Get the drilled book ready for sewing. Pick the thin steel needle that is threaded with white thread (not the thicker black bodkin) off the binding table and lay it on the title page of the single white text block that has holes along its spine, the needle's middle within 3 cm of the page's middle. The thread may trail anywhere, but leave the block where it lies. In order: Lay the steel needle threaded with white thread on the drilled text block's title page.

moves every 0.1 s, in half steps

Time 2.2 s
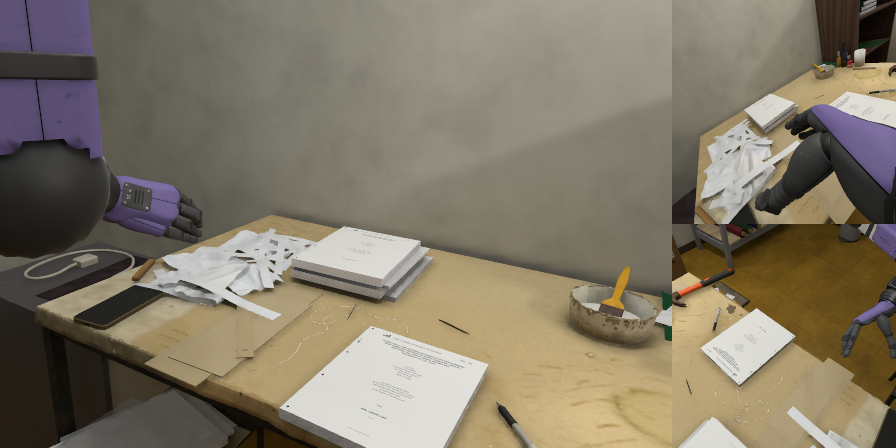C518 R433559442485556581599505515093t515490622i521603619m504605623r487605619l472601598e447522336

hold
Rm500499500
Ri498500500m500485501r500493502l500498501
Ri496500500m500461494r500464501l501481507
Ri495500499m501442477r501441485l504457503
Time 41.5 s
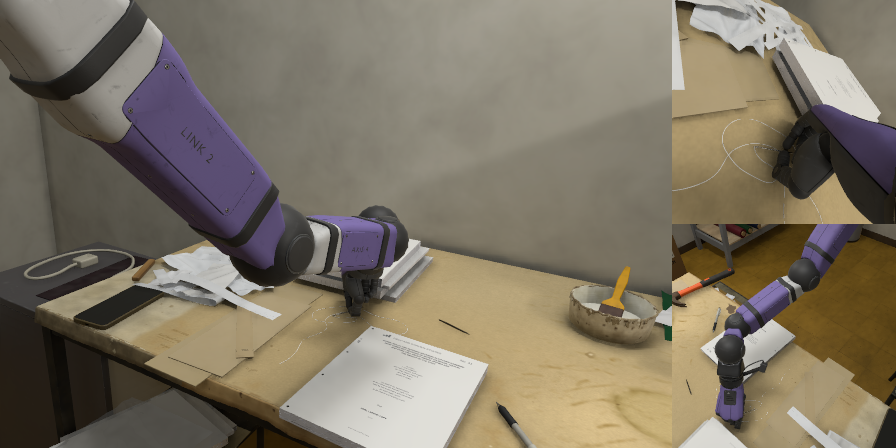C518 R514618477501599490487510599000t517539604i519555602m507536587r491532579l482532570e483549387

Rt500502500i500497500
Rt500503501i500496500
Rt500503501
Ri501496499
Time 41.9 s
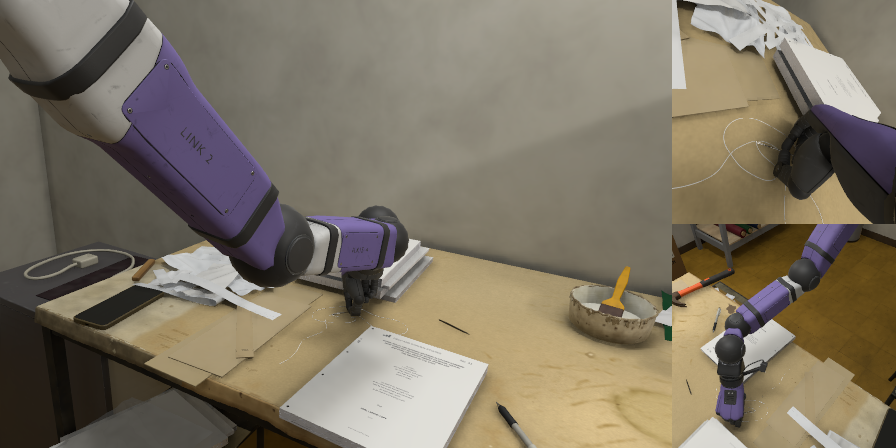C518 R514618477501599490487510599000t517540604i520552603m507536587r491532579l482532570e483550387

hold
Rt501503501
hold
Rt501500499r500499499
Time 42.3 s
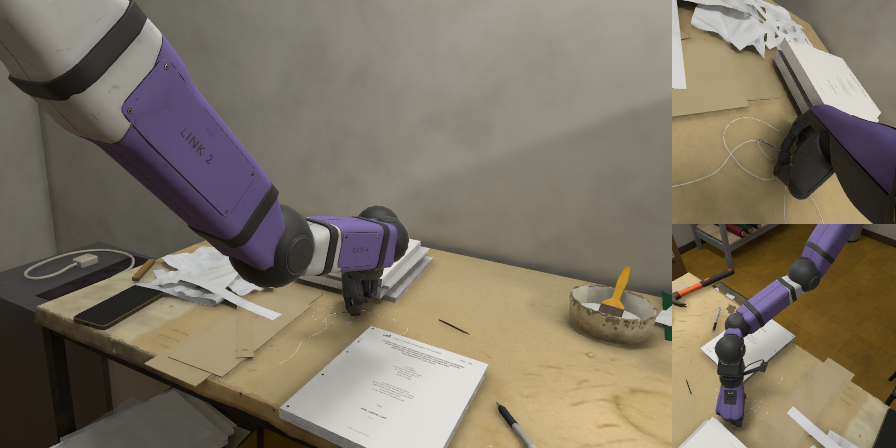C518 R514618476501599490487510599000t517541604i521552603m507536587r491532579l482532570e483550387

Rt501503498i500495497m500499496r500499496l501499497
Rt501504497i501494496m500498496l502499496
Rm500498496r500499496
Rt501503499i501497498m500498496r500499496l502499496
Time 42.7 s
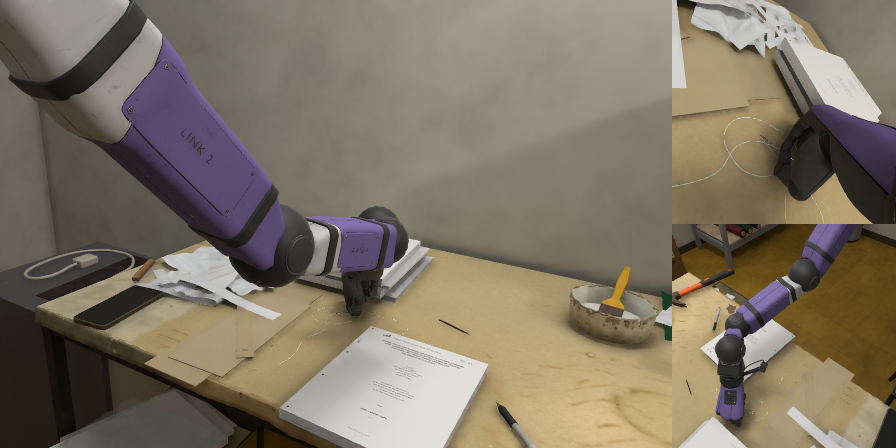C518 R514618476501599490487510599000t517541602i520550601m507534583r491531575l483531566e483550387

Ri501497498m500498496r500499496l501499496
Rm500499496r500499496
Rm500499496r500499496l500500498
Rt501503500m500500497r500499496
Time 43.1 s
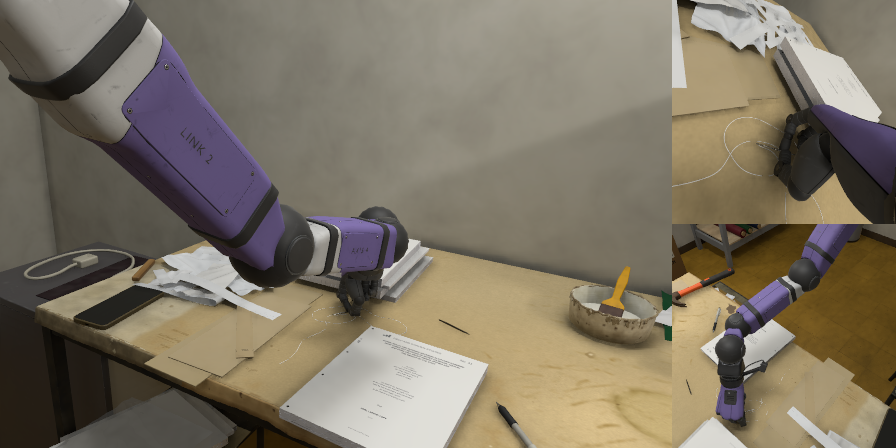C518 R514618476501599490487510599000t517541602i522549601m507533578r491529571l483531562e483550387

hold
R498502498m500500498r500500497
R496496497
R496490499
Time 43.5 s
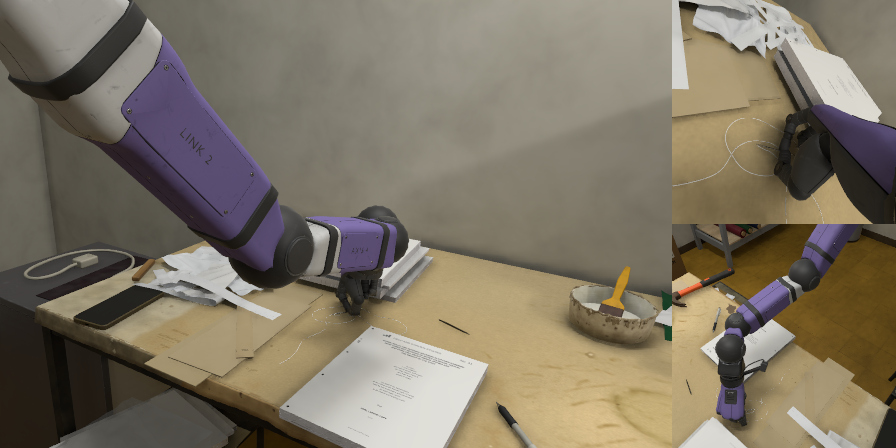C518 R513618476501599489487511599000t517541603i522549601m507533576r492529570l483531561e483550387

R500490502t501503499r500500497
R502490502
R500492500
R500492498t501504498i498499499l501500500
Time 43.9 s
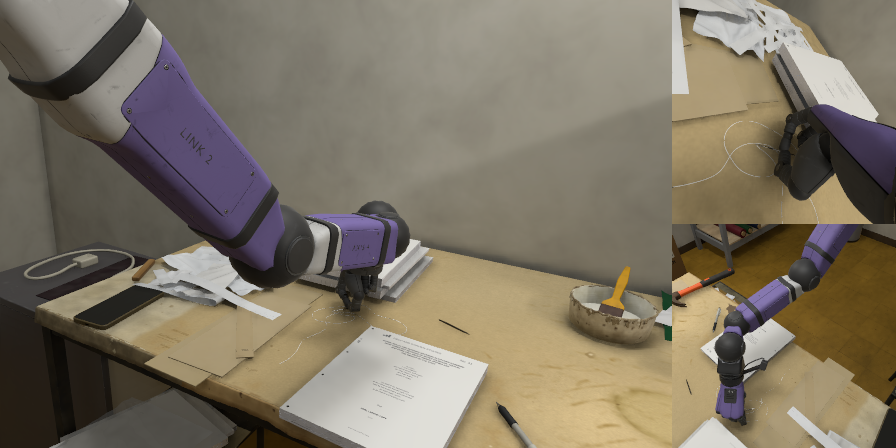C518 R513616476501599489487511599000t517541603i523550601m507533575r492529569l483531561e483550387

R500488500m500500499r500500497l501500499
R502482502t502505497i499498498m500500497r500500496
R500482502i500497497l501500498
R500486500m500500497r500500496
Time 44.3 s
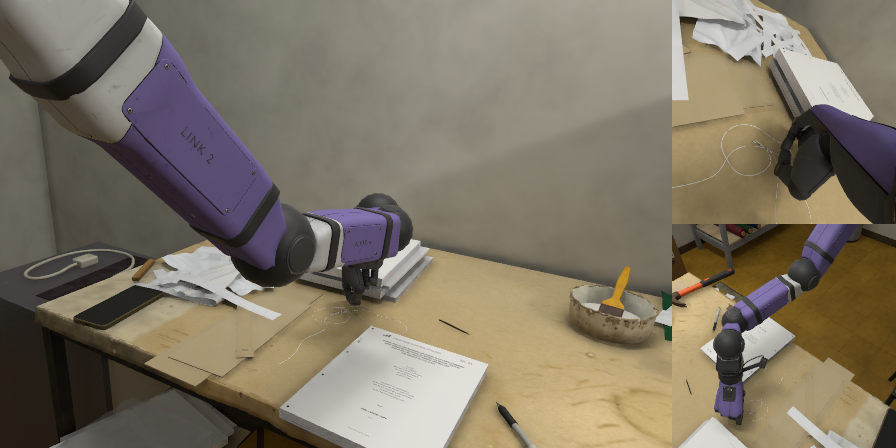C518 R514612477501599489487511599000t517541603i521551601m507533573r492529567l483531559e483549387

R500494500m500500497r500500496l501500498
hold
hold
hold
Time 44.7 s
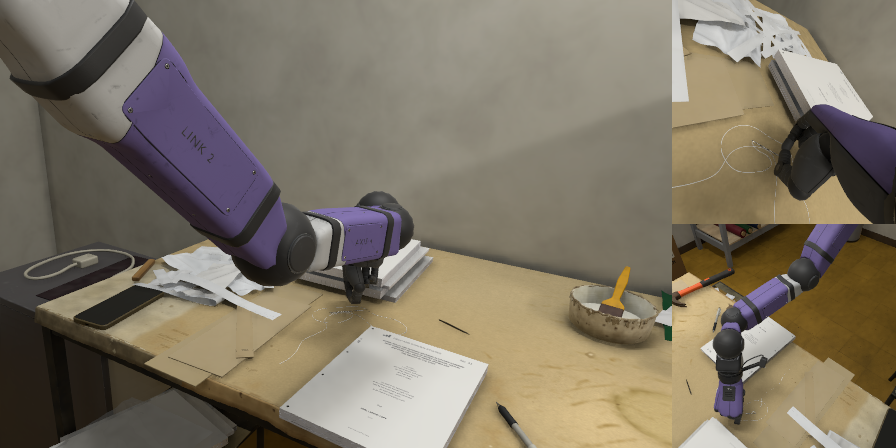C518 R514612477501599489487511599000t517541603i520551601m507533570r492529564l483531557e484549387

R498502500500492500500l500500501
R498504502502486500500t501503498i500499499m500500503r500500502l500500502
R497506504502480500500t501498500i499505502m500501510r499500503l500500505
R495508503502474500500t500494501i498509503m500502510r499501510l500501511
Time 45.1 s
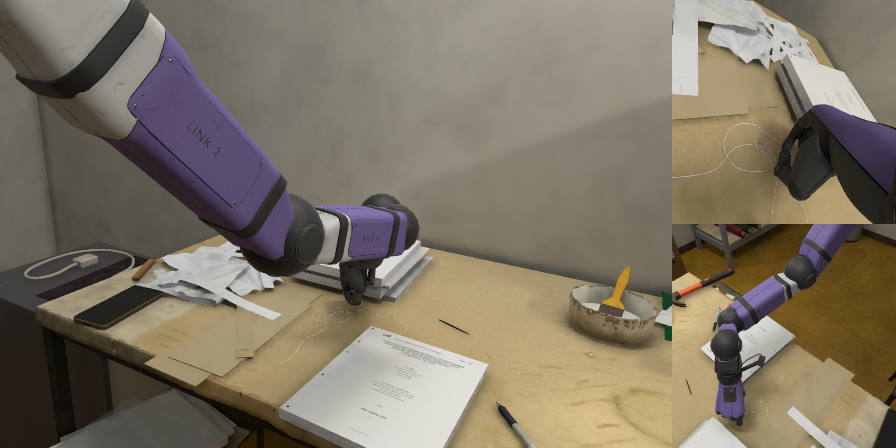C518 R513613477502600490475510596000t517540603i520553602m507533576r492529567l483530559e486547389

R497510504502472500500i498509503r499501507l500501508
R500510502504474501500t500495501i499506502
R500508500502478502500m499501503r500501503l500501502
R500506500502480502500r500501503l500501502
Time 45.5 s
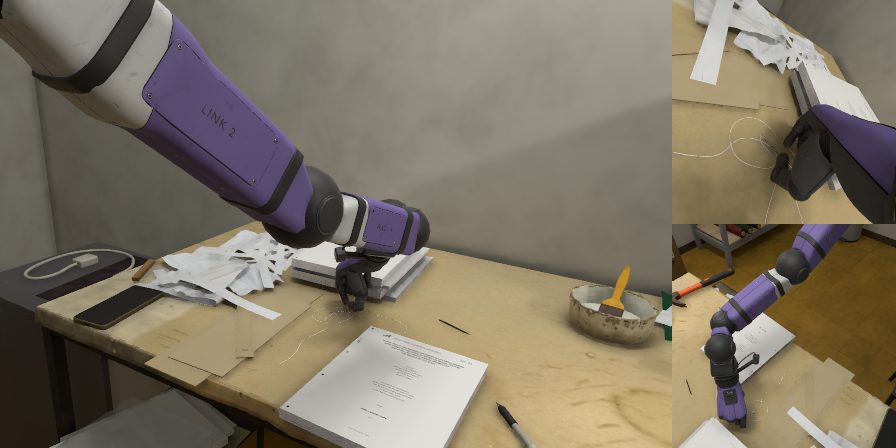C518 R513615477503600492459508591000t517535604i519561604m507535581r491530574l482531566e491539393

R500506502502484500500m500501503r500501503l500501502
R498508500500490500500m500501503r500501502l500501504
R498512500500496500500m500501503
R502510502r500500501
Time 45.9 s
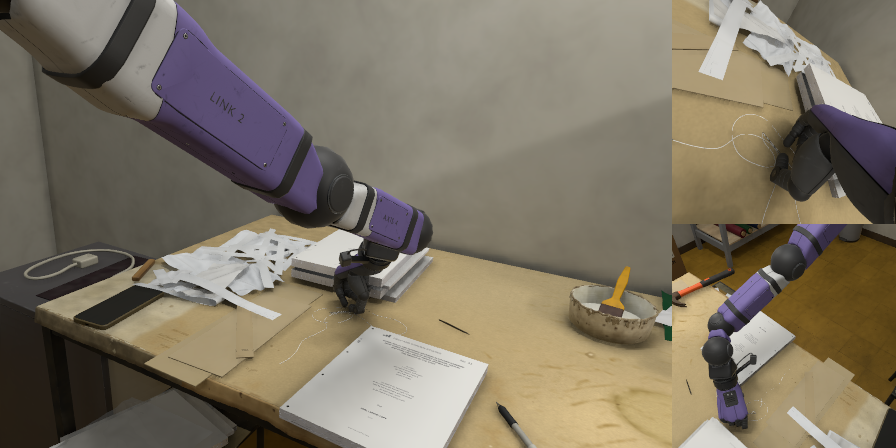C518 R513617478503600493452507587000t517534604i519561605m506536585r491532578l482532570e494534396

R500512502m500500502
R498510502
Rm500500501
R501506496i499503502
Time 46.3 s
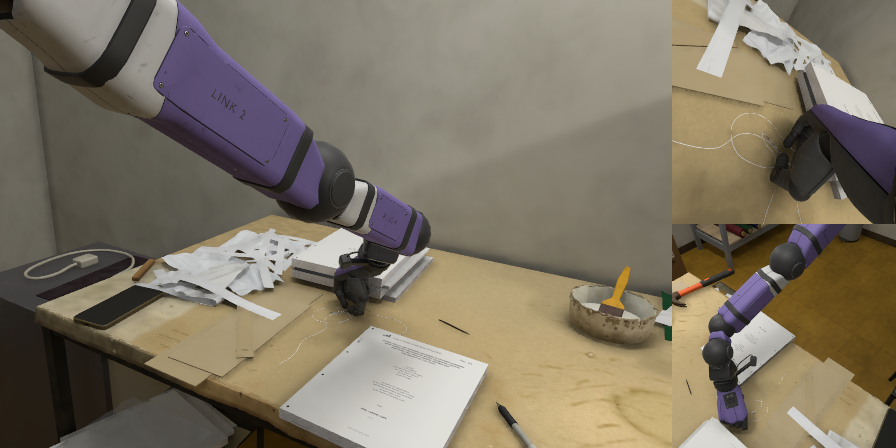C518 R513618478503600494452507587000t517534604i519559603m506536587r491531579l482532570e494533397

hold
Ri499504503
Rt500504500i500498502
Rt500505500i500497501
hold
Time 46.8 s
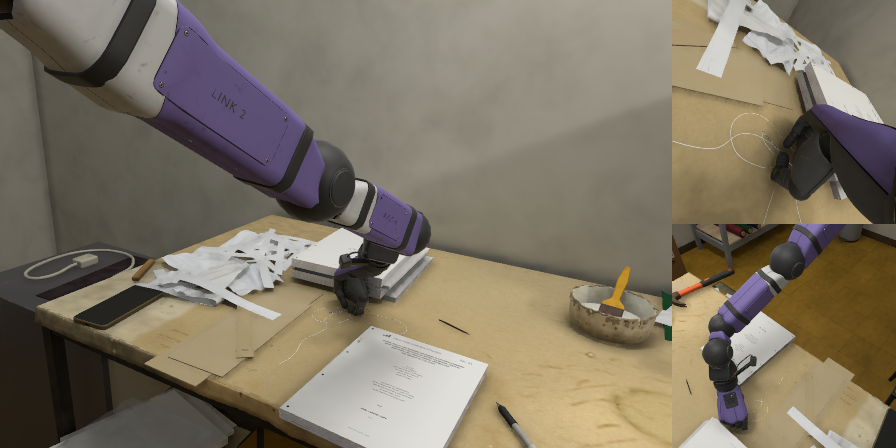C518 R513618478503600494452507587000t517537604i519557603m506536587r491531579l482532570e494533397

Rt500503500i500496500
R499506496t500502500i500496500
Rt500502500
Rt500502500i501496499
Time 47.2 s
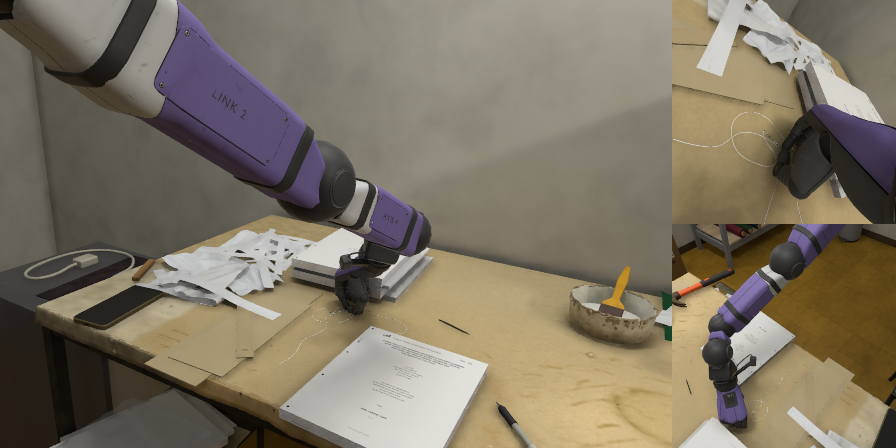C518 R513618478503600494452507587000t517540603i520553602m506536587r491531579l482532570e494533397

Rt500502501i501496499
Rt500503501
Rt501500500i500498499r500500499
Rt500502499i500497498m500499496r500499496l501499497
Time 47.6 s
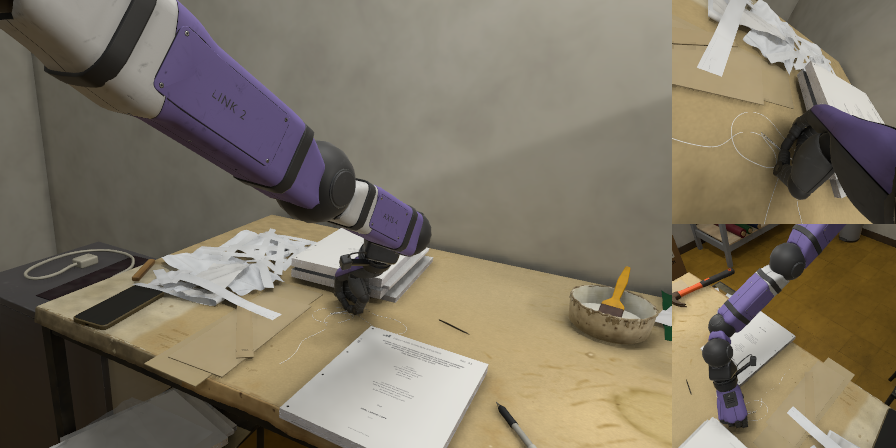C518 R513618478503600494452507587000t517541603i520552603m506536587r491531578l482532570e494533397

Rm500498496l501499496
Rm500498496r500499496
Rm500498496r500499496l501499496
Rm500498496r500499496l501500496
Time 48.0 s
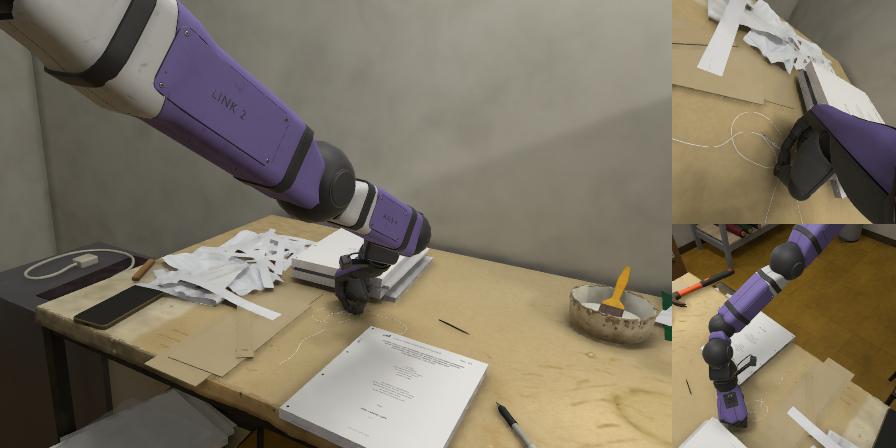C518 R513618478503600494452507587000t517540603i520551602m507534581r492530574l483531565e494533397

Rm500499496r500499496
Rm500499496r500499496l501500498
R498502498m500500497r500499496
R498498498m500500497r500500497
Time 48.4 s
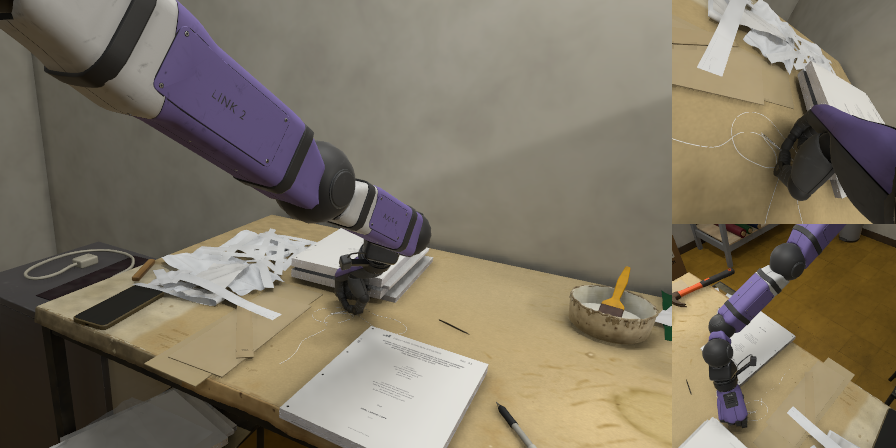C518 R513618478503600494452507587000t517540603i520551602m507533577r492529570l483531562e494533397

R498492500r500500497
R500490500t501503499
R502492500i501497498
R502494498
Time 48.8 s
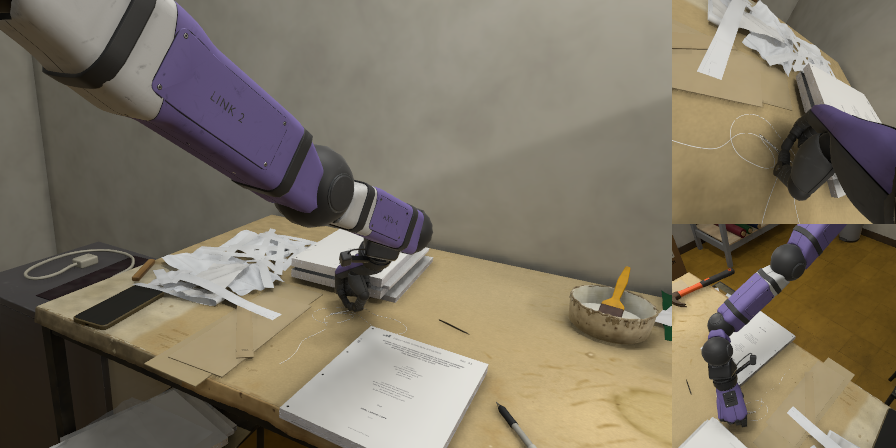C518 R513616478503600493452507587000t517540603i520551602m507533576r492529569l483531561e494534396

R500494498
R500490500i500498498
R498488500
R500486500
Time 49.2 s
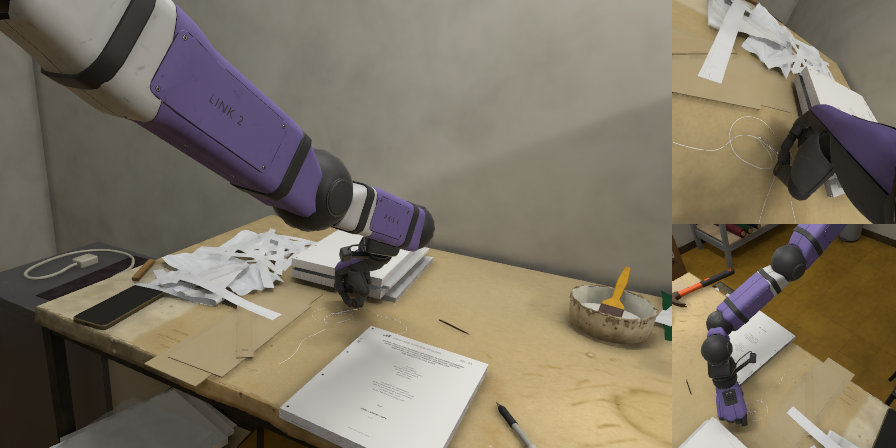C518 R513614478503600493452507587000t517541603i520552602m507533576r492529569l483531561e494535395

R500484500
R502488500
hold
hold
hold
